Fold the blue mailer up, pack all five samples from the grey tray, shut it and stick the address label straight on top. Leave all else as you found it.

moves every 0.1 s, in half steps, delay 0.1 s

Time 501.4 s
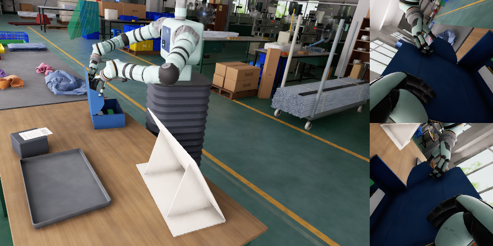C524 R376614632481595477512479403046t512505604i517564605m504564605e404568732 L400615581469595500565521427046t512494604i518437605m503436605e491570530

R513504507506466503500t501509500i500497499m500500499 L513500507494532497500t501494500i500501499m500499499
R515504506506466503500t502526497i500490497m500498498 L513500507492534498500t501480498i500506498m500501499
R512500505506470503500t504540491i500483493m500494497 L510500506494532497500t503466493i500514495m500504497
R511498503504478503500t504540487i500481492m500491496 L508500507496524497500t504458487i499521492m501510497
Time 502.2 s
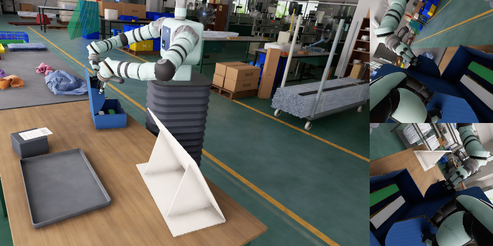C524 R380616633485596477545486412000t513534600i516544601m504546601e403568729 L403616582472596503538514409000t515465600i517455602m504453601e487567530

Rt503520490i500484493 Lt501480491i499518492
Rt502513494i500489496m500497500 Lt500485494i499514495m500502501
Rt501507498i500494498m500500501 Lt499491497i500509497m500499502
Rt500504499i499496499m500501501 Lt499495499i500507498m500498502
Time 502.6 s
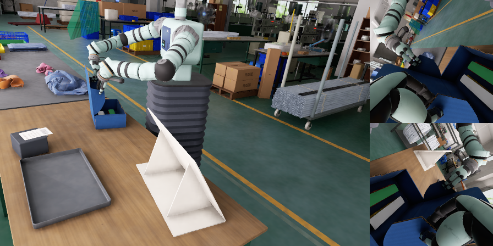C524 R380616633485596477544486411000t514532602i518542603m503544603e403568729 L403616582472596503538514409000t515468602i517457604m504458602e487567530

Rt499500500i499499500m500502501 Lt499498499i499504498m500496501
Rt499498500i500501500m500503501 Lt499500500i499501499m500497501
Rt499497501i500502501m500502501 Lt499502500i500499500m500497501
Rt500500501i500501501m500499501 Lt499503501i500498501m500498501
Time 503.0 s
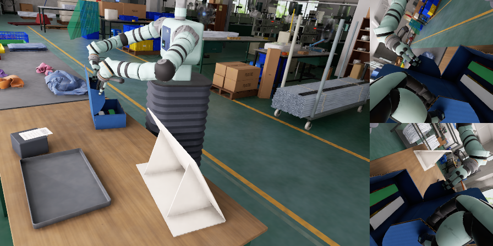C524 R380616633485596477544486411003t513528603i517542603m503546604e403568729 L403616582472596503538514409003t514471603i517458603m504454604e487567530

Rt500499502i500510502m500506501 Lt499500500i501499501m500500501
Rt500500501 Lt499501501i501490502m500494501
hold
hold
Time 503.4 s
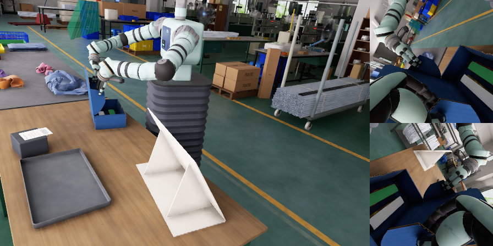C524 R380616633485596477544486411014t512524605i517551605m503551605e403568729 L403616583472596503538514409011t513475604i518453605m504451605e487567530

hold
Rt500502500 Lt500498500
R504498500500502500500t500503500i500497500m500496500 L504498500i500505500m500504500
R509498495500506500500i500495500m500495500 L510498494500504500500i500506500m500505500
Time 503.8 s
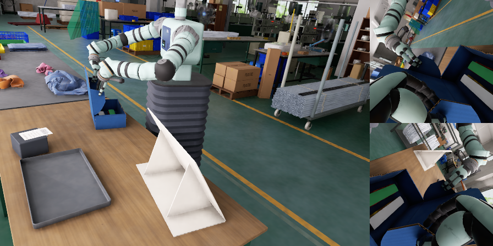C524 R380616633485596477544486411016t512524605i517552605m503553605e403568729 L403616582472596503538514409016t513476605i518447606m504447605e487567530

R511496491500506500500m500495500 L514498492500508500500i500506500
R508496493500504500500t501503499i500495500m500494500 L509498495i499507500m500505500
Ri500495500m500495500 Li499506500m500505500
Ri500495500m500495500 Lm500505500
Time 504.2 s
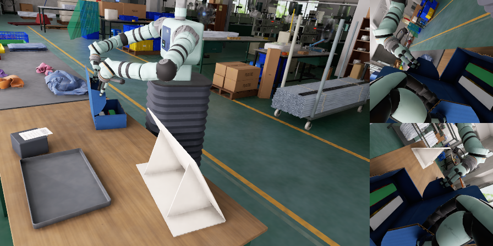C524 R381616632484596478541486410010t512524605i517547605m503546606e402567729 L405616581472596504535514407009t513476605i518454606m504453605e488566529

Rt501506499i500498500m500499500 Lt500495499i500504499m500500499
Rt501517495i500493496m501497497 Lt501484495i499509496m500502498
Rt503530488i499486492m501493495 Lt503471488i498517491m500506496
Rt505539477i498479486m501489492 Lt505462478i498523485m500511494
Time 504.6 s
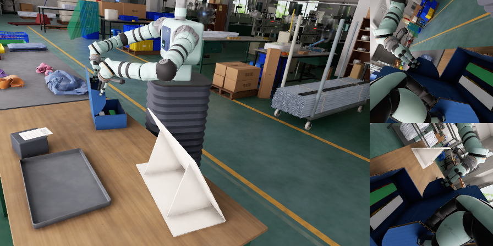C524 R381616632484596478541486410000t513529604i518541604m504543604e403567729 L405616581472596504535514407001t513472604i517460605m504456604e488566529

Rt505535479m501488493 Li498523485
Ri498480487 Li497525484
Rm501488493
hold
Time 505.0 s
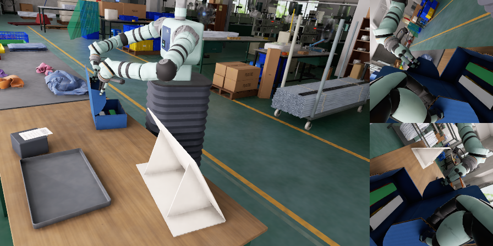C524 R381616632484596478541486410000t512532603i518540603m502542604e403567729 L405616581472596504535514407000t513469603i517460605m506460603e488566529

Lt505466480m498508495
R501498502
R501502502 L501500502
R503504501 L501502502
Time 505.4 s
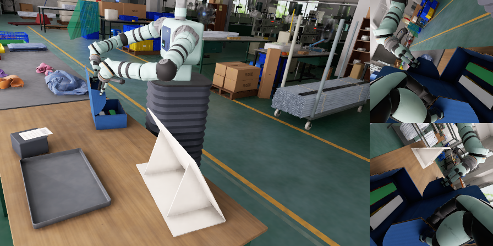C524 R381616632484596478541486410000t513532603i518541603m504542604e403567729 L405617581472596504535514407000t513469603i518460605m504460603e488566529

R504504500500502500500
R505502497500508500500 L503502501
R505502493500510500500 L503500496
R503502489500512500500
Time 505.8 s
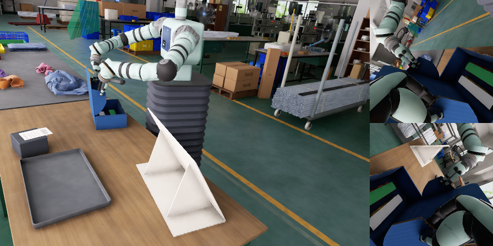C524 R381616632483596478537486408000t513532603i518541603m504542604e403568729 L405617581472596504535514407000t513469603i518460605m503460603e488567529

R503502489500512500500 L501500497
R504502491500508500500e495494496
R503502494500506500500 L503500498
hold
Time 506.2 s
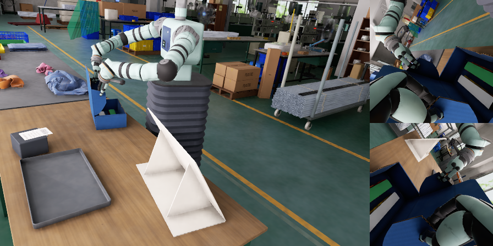C524 R382617630481596480530486406000t513532603i518541603m504541604e402567728 L405617580472596504535514407000t513469603i518460605m503459603e489567529

hold
hold
R505502502499500503500 L505500502497500504500
R511502503498500505500 L514500504496500509500e513494495
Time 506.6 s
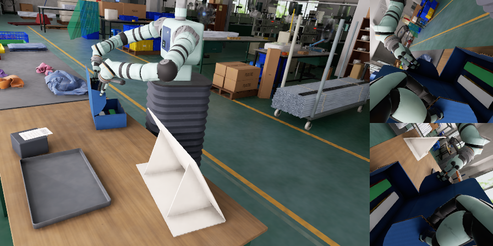C524 R382617630481596480529486405000t513532603i518541604m504541604e402566728 L405617580472596504535514407000t513469603i518460605m503459603e489567529

R516504505497500506500 L521502509494500515500
R520506507496500509500 L525504511494500517500
R521506509496500509500 L523504512492500518500
R520504507496500509500 L520504512492500518500
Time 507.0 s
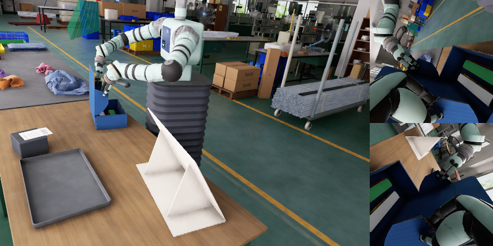C524 R385617631475594478530486406000t513532603i518541604m504541604e403567731 L409618581461592499533513407000t513469603i518460605m503459603e494566528

R518504508495500512500 L518506511492500518500
R518504508493498513500 L516506507492500518500
R518506508493498513500 L516506507492500518500
R516506507494500515500 L516506507491500521500
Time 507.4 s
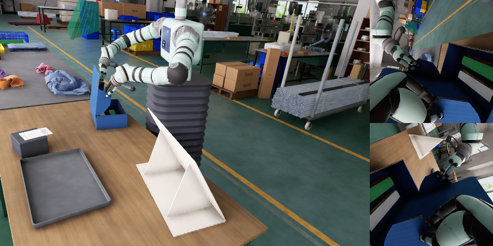C524 R388618632467591474532485406000t513532603i518541604m504541604e406570735 L412619583449586493532512406000t513469603i518460605m503459603e500569528

R516508507494500515500 L516508507491500521500
R516508507493500513500 L514508508492500518500
R515510506493500513500 L513508507492500518500t505467481i497526483m501510494
R514510504494500515500 L512508505490500519500
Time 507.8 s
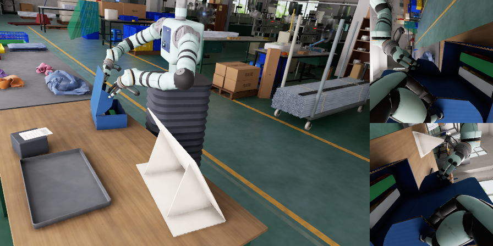C524 R391620634458585470534484407000t513532603i518541604m504541604e410576738 L415621584437577488530511405000t513469603i518460605m503459603e508574529

R511508503495500512500 L509506504493500516500
R508506502497500506500i498478486m500490494 L506504503495500512500
hold
hold
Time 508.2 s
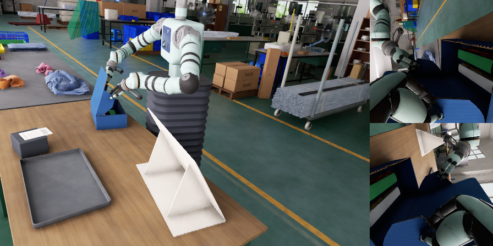C524 R393621634452581468535484408000t513532603i517541604m505541604e414581740 L417622585429569485529509405000t513469603i517460605m504459603e514579532

hold
hold
R504502503497500504500 L503502505498500505500
R507506505497500506500 L505504509495500512500
R510508506496500509500 L508508509493500516500
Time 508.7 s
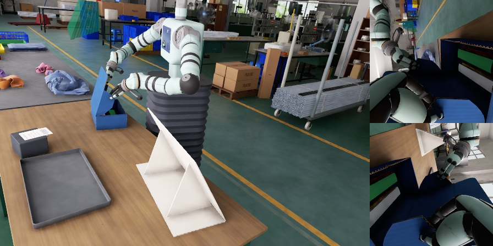C524 R393621635451581467535483408000t513532603i517541604m505542604e415582741 L417623585428568485529509405000t513469603i517460605m504459603e515581533

R513508507495500512500 L509510509492500518500
R513510507495500512500 L511510508492500518500
R512508505495500512500 L511510508490500519500
R512508505495500512500 L511512508490500519500
